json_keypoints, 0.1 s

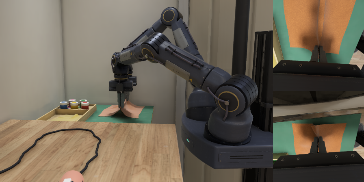R 407 -432 53, 0 0 -100, -99 16 0, 2. L 436 -262 53, 0 0 -100, -99 16 0, 3. Base. Camera 434 1077 362, -5 -98 -17, -100 5 0
{"right": {"points": [407.0, -431.5, 173.0, 418.0, -433.3, 53.0, 396.2, -429.8, 53.0]}, "left": {"points": [435.9, -262.6, 172.7, 424.9, -260.4, 52.7, 447.1, -264.1, 52.7]}, "base": [0.0, 0.0, 0.000]}

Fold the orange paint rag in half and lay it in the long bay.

{"right": {"points": [406.9, -432.2, 218.0, 416.8, -433.6, 98.0, 397.1, -430.4, 98.0]}, "left": {"points": [435.6, -262.9, 218.0, 423.1, -260.3, 98.0, 448.3, -264.5, 98.0]}}
